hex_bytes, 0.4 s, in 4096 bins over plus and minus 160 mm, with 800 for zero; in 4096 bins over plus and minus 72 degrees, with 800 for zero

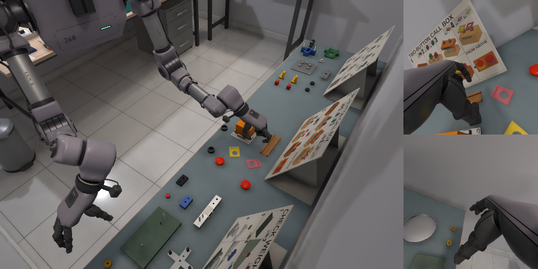R -311 681 298, 6 99 -9, -76 -2 -65, 96, tips 15 -12 123, 26 105 124, 5 106 125, -16 106 122, -40 102 103. L 210 833 744, 16 98 -11, -90 19 39, 31, tips 15 -14 112, 24 -77 110, 5 -44 74, -11 -40 66, -27 -38 59. Base. Camera 1720, -2 73 68, 100 2 0

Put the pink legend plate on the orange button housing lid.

8008008008008008000008008008008008008008008008008008008008008008009067C597E8977DCBBCAF17FF8157BA7FD7DC7E58007FA801800800800800800800800800800
